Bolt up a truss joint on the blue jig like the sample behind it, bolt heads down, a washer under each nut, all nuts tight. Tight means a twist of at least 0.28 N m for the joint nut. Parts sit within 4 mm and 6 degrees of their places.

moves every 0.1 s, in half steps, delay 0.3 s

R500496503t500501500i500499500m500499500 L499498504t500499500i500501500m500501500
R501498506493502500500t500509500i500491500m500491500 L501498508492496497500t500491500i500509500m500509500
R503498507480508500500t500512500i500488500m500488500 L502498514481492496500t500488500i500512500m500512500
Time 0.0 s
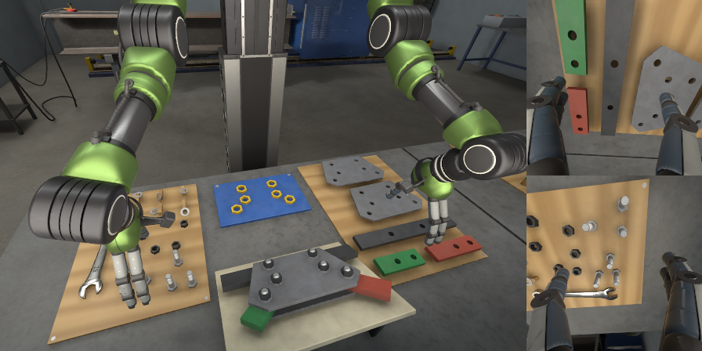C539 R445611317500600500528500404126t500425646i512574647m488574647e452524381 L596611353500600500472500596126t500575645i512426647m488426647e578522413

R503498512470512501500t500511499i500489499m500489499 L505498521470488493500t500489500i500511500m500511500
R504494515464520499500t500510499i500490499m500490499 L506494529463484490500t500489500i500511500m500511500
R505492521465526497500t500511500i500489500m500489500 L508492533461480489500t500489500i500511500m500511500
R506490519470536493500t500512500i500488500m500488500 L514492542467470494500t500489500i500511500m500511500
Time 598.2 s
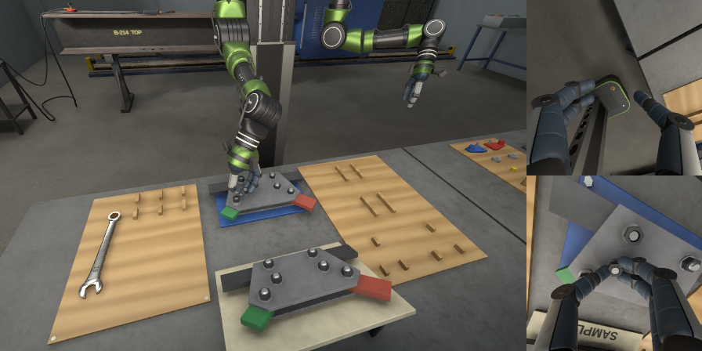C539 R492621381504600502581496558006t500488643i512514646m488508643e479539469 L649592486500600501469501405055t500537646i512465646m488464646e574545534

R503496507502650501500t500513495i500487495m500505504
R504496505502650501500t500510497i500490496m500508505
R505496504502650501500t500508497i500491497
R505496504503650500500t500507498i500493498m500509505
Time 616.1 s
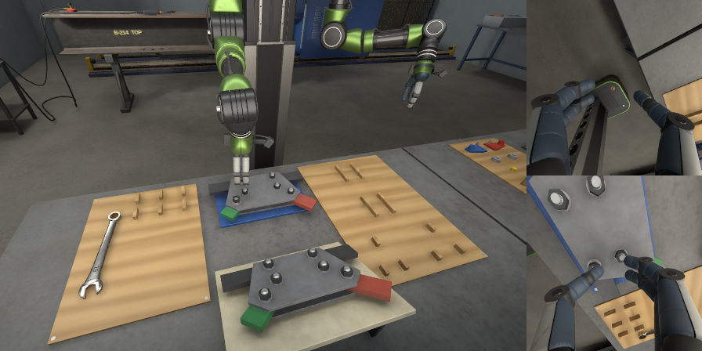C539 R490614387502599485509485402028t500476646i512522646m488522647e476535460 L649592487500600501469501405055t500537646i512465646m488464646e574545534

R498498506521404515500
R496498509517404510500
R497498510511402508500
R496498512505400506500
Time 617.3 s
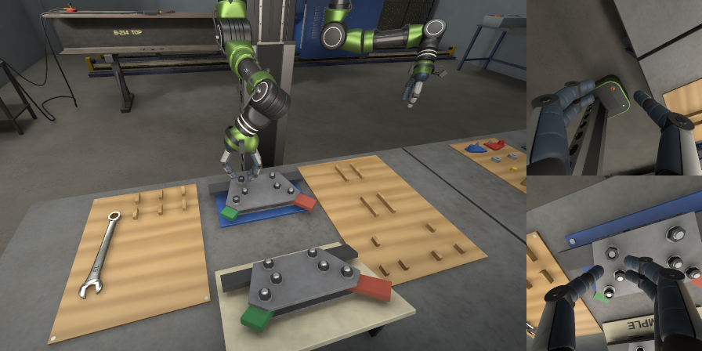C539 R489613390499600498599501515028t500476646i512522646m488522647e478540474 L649592487500600501469501405055t500537646i512465646m488464646e574545534

R496502509497400500500
R496504509496402499500
R496508509496408499500
R494514508496420499500
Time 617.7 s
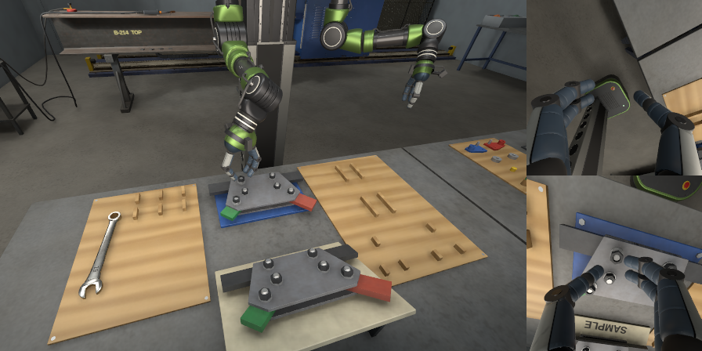C539 R489614392501600498571501570028t500476646i512522646m488522647e473544487 L649592487500600501469501405055t500537646i512465646m488464646e574545534

R495522504497446500500
R496528502497470500500
hold
R498514503
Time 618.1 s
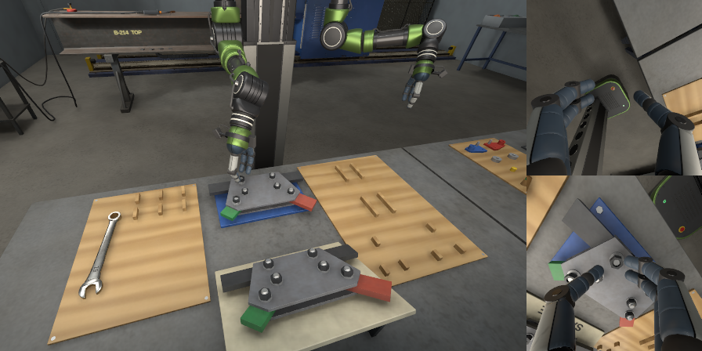C539 R489615393502600498534502594028t500476646i512522646m488522647e471545493 L649592487500600501469501405055t500537646i512465646m488464646e574545534

hold
hold
hold
R500500503500504500500t500505500i500497500m500495500
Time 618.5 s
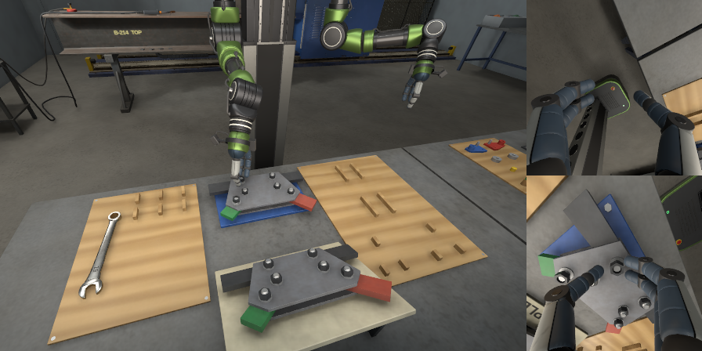C539 R488619393502600497521503598028t500476646i512522646m488522647e470545494 L649592487500600501469501405055t500537646i512465646m488464646e574545534

R502500504500508500500i500496500
R502500504500512500500t500506500m500495500
R499502504501518498500t500505500i500496501m500494500
R499502504501552496500i500496501m500496500
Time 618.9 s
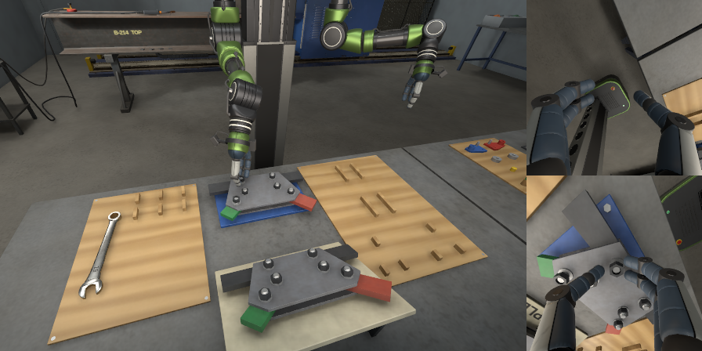C539 R488619393502600497522503597024t500479646i512521646m488520647e470545494 L649592487500600501469501405055t500537646i512465646m488464646e574545534

R499502504502590494500t500501500i500498500m500499500
R499500502500622493500t500507497i500496498m500496498
R499500502500636493500t500503500i500498500m500499500
R499498502500642493500t500503499
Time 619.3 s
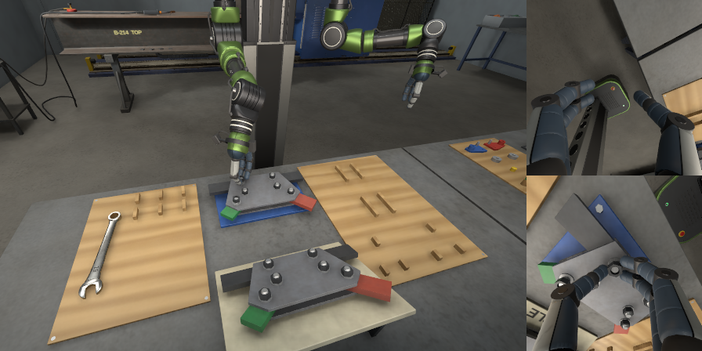C539 R489619394503600497538502592014t500483646i512516647m488514647e471545493 L649592487500600501469501405055t500537646i512465646m488464646e574545534

R498498503502644494500t500506498i500497499m500498499
R499498504502646494500t500512495i500492497m500493497
R499498504504646495500t500513495m500492497
R501496506505644494500t500511495m500495498
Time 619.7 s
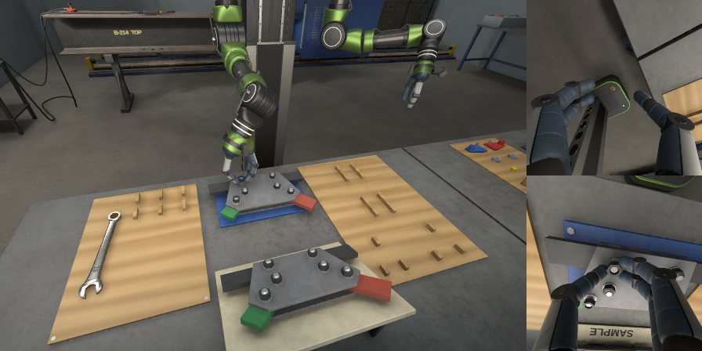C539 R489620394505600494594497535013t500483646i512514647m488513646e475543482 L649592486500600501469501405055t500537646i512465646m488464646e574545534

R501496506506644492500m500497499
R501496506504644491500t500510496
R502496504504644491500t500512495i500492496m500495498
R502496504504644491500t500514494i500490496m500493497
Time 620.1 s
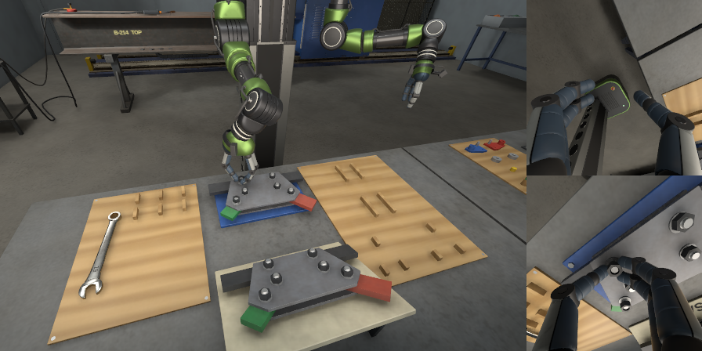C539 R488620394504600491590493457010t500484645i512514646m488510645e478539471 L648592486500600501469501405055t500537646i512465646m488464646e574545534

R503496502504644491500t500515494
R503496502503644490500t500516493i500488495m500492496
R504496501502644487500t500516493i500487495m500491496
R506496499502646487500
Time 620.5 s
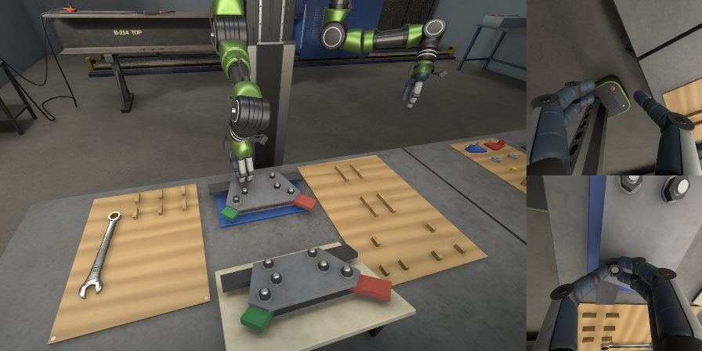C539 R488620394501600490533491406009t500485645i512514646m488510645e476537464 L648592487500600501469501405055t500537646i512465646m488464646e574545534

R504496498501646488500t500516493i500487494
R504496498501646488500
R502496497501646488500
R502496497499646487500t500517493
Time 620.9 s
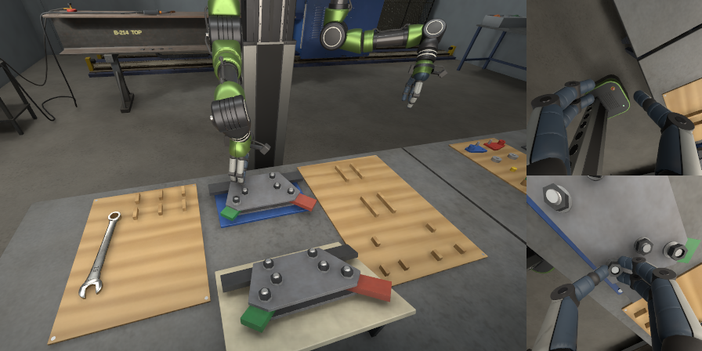C539 R488620395498600492457492410009t500485644i512514646m488510645e472538466 L648592487500600501469501405055t500537646i512465646m488464646e574545534

R502496497499646487500i500486494m500491496
R501496496498646489500
R501496496498646489500
R501496496498646489500
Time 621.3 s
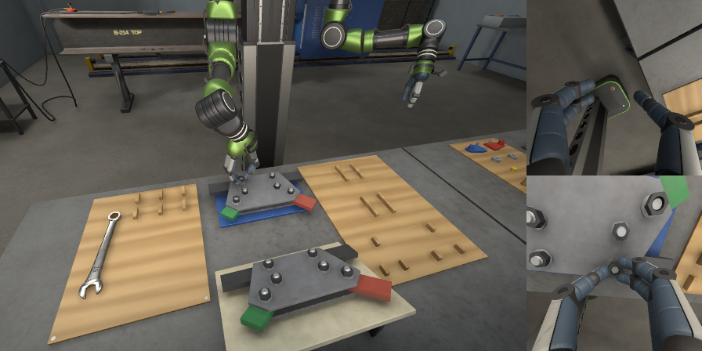C539 R489620395497600494409495459009t500485645i512514646m488510644e470541472 L649592487500600501469501405055t500537646i512465646m488464646e574545534

R498496496497644490500
R497496498497638490500
R498496499496632492500
R498494499496600492500
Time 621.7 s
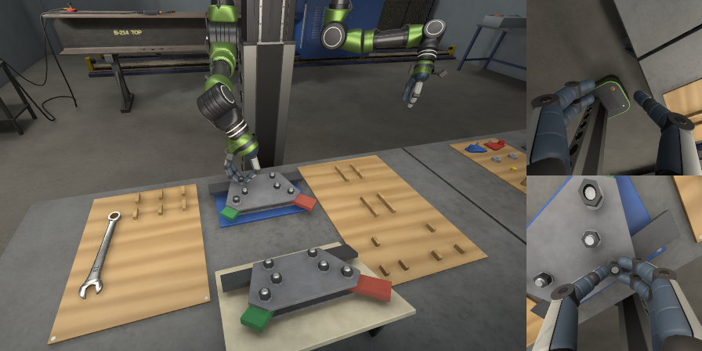C539 R489620394498600498411499545009t500485645i512514646m488509644e469544487 L649592487500600501469501405055t500537646i512465646m488464646e574545534

R498494499495562494500t500517493i500487495m500492498
hold
hold
Rt500514494i500489495m500493497
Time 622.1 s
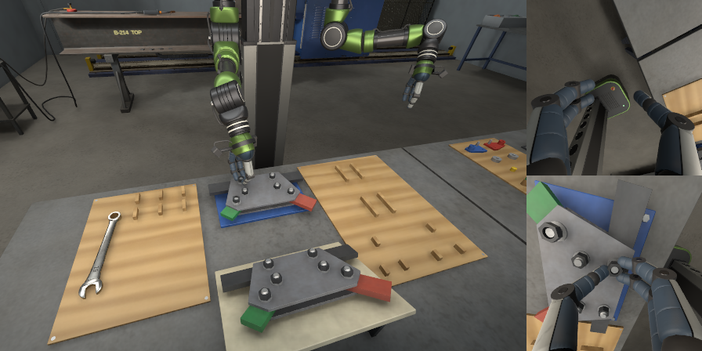C539 R489620394500600498451502587009t500485645i512514646m488509644e469545494 L649592486500600501469501405055t500537646i512465646m488464646e574545534

R497496500499500502500t500511495i500491496m500495497
Rt500509496i500492497m500496498
Rt500509497i500491497
hold
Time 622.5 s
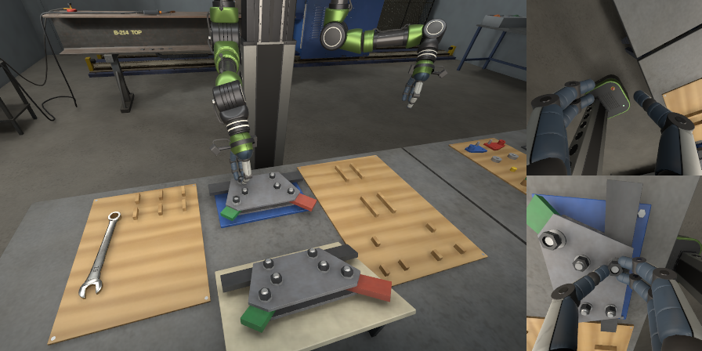C539 R489620394501600497456503590009t500486645i512514646m488509645e469545495 L649592487500600501469501405055t500537646i512465646m488464646e574545534

R497494500t500504498i500496498m500498499
R497492500499494502500t500500499i500501500m500501500
R497492500500468503500t500499500i500502500m500502500
R496494502499432504500t500497500i500503500m500503500
R499498502498400506500t500496500i500504500m500504500
R499500502498378506500t500494500i500505500m500508501
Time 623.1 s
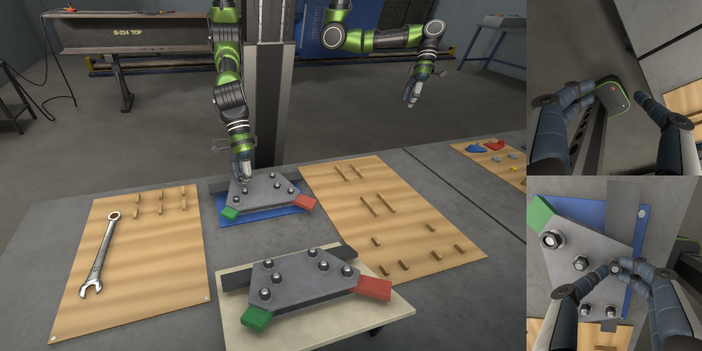C539 R489619394500600497454503589012t500484645i512516646m488511645e469545495 L649592487500600501469501405055t500537646i512465646m488464646e574545534

R502500501498366506500t500495500m500508501
R501498498498360506500
R503498500498356506500
R502498501499356504500i500501500
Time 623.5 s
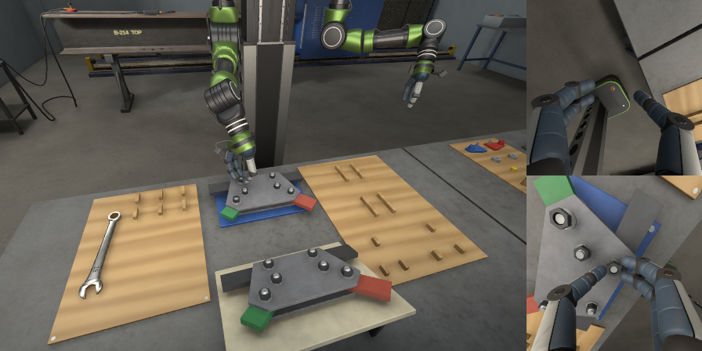C539 R489619394498600497421500561020t500480645i512520646m488516645e469545491 L649592487500600501469501405055t500537646i512465646m488464646e574545534

R500496503501356506500m500501500
R500496503503356507500
R499496504501358508500
R499496504501358508500
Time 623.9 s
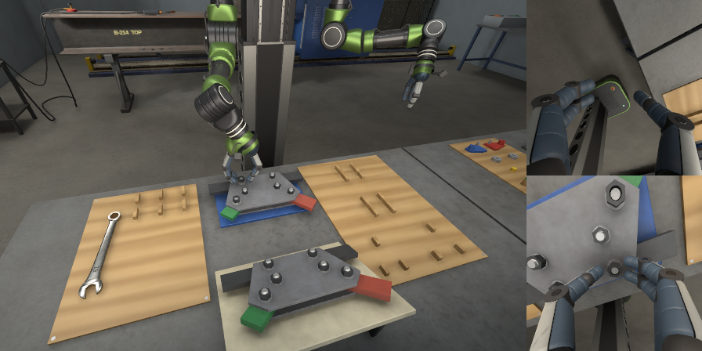C539 R489619394497600493402496479028t500477645i512522647m488521646e469542477 L649592486500600501469501405055t500537646i512465646m488464646e574545534

R499498504501358508500
R499498504500356510500
R499498504500356510500
R498496503500358510500
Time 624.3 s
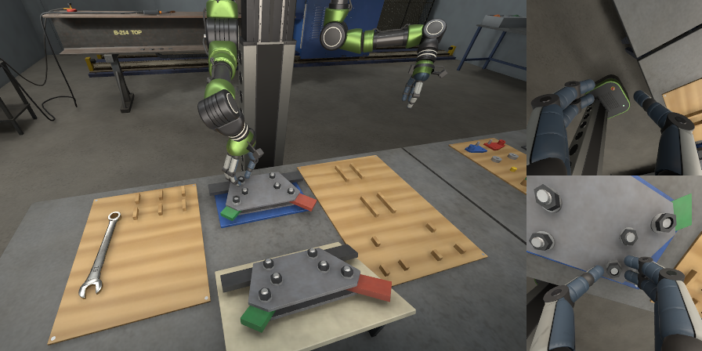C539 R489619394499600491437492422028t500477645i512522647m488522646e471539468 L649592486500600501469501405055t500537646i512465646m488464646e574545534

R498496503500358510500
R499496502500358510500
R499498502500356510500
R499498502499356512500
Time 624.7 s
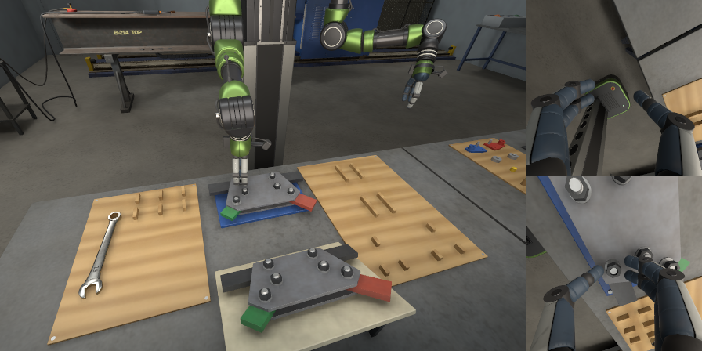C539 R489619394502599490511490401028t500477645i512522647m488522646e475537464 L649592487500600501469501405055t500537646i512465646m488464646e574545534

R498500503499358512500
R498498503499358512500
R498498503499358512500
R498498503497356510500
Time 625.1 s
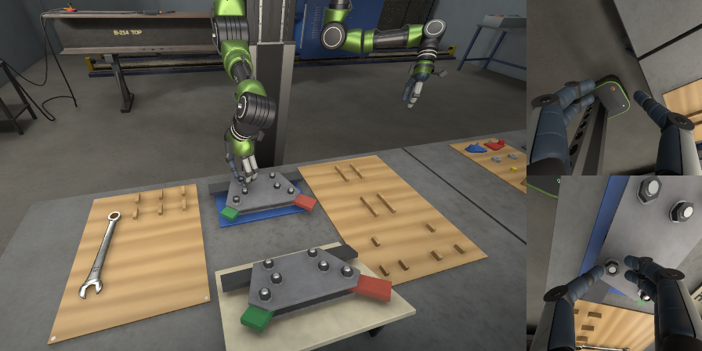C539 R489619394504600492584492446028t500477645i512522647m488522646e478539470 L649592487500600501469501405055t500537646i512465646m488464646e574545534

R498498503497356510500
R498498503496356509500
R497498500497370508500
R497500500495400506500
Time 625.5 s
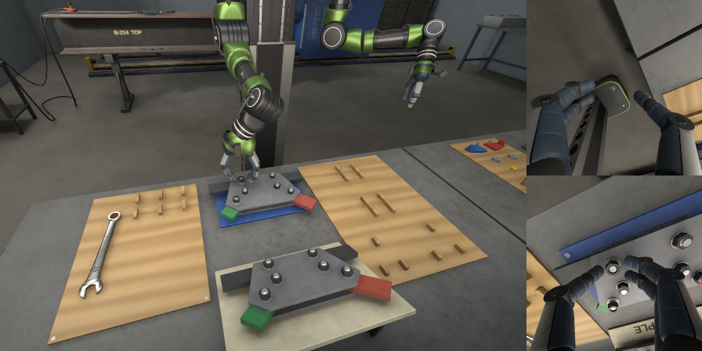C539 R489619394505600495598497520028t500477645i512522647m488522646e476543481 L649592487500600501469501405055t500537646i512465646m488464646e574545534

R497500500496434505500
R497500500496464502500
hold
hold
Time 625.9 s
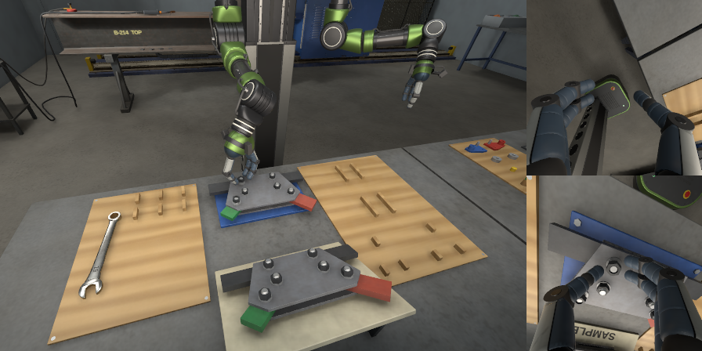C539 R489619394503600497568500573028t500477645i512522647m488522646e473544488 L649592487500600501469501405055t500537646i512465646m488464646e574545534

R499500502
hold
hold
R498502503502484501500t500504500i500495500m500496500
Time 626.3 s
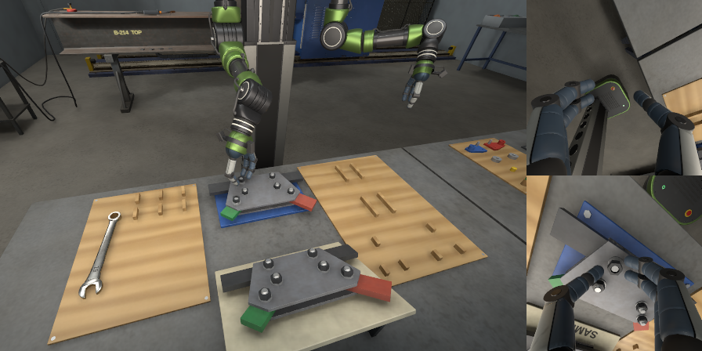C539 R489619393503600496555502583028t500477645i512522647m488522646e472545491 L649592487500600501469501405055t500537646i512465646m488464646e574545534

R498502503502472501500
R498502503502478501500t500504500i500495500m500496500
R499502502500500500500t500504500i500495500m500496500
R500500503501548496500t500504500i500496500m500496500
R500500503500592493500t500502500i500499500m500499500
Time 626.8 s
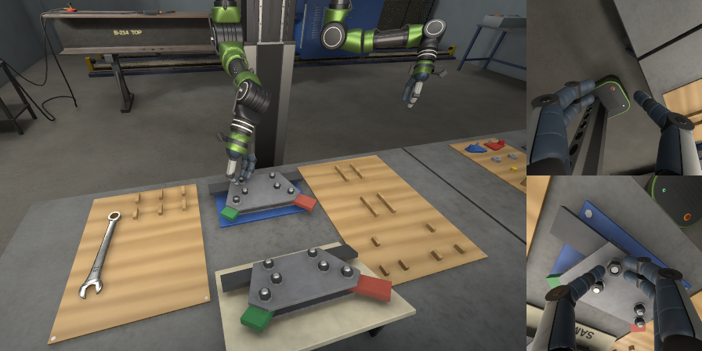C539 R488620394502600497548501588021t500480645i512518647m488519646e471545492 L649592487500600501469501405055t500537646i512465646m488464646e574545534

R499500502500626493500t500510496i500493497m500493498
R498500503502640494500t500521490i500484493m500485494
R498498503502648494500t500531482i500477488m500478489
R499496504503650492500t500530482i500477488
